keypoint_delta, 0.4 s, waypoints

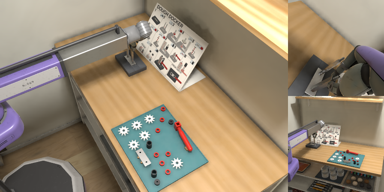R -62 1027 1161, 1 100 3, -45 -2 89, 0, tips 15 36 122, 16 57 121, 7 33 70, -8 28 64, -17 31 56. Base. Camera 1172, 0 78 63, 100 0 0

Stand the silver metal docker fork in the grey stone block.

R500503499500501501500501501t504519492i502487496m500500500r500500499l501500501
